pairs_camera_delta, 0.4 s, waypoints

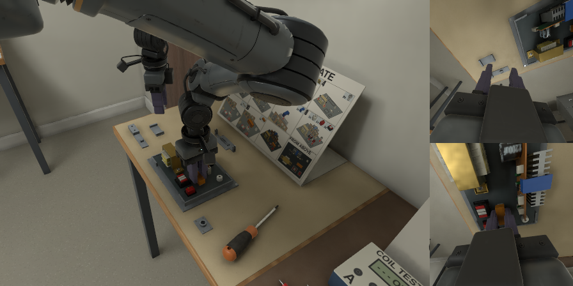R -45 86 833, 0 77 63, 84 -34 42, 17. L -161 -112 927, 1 78 63, -5 63 -78, 40. Base. Camera 630, 0 -78 -63

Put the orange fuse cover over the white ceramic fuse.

R: position x=+0 y=+1 z=+1 rotation rx=-0.1 ry=+0.1 rz=+0.0 grip=-5 | L: position x=+0 y=+0 z=+0 | base forward=+0 left=+0 turn_left=+0.0
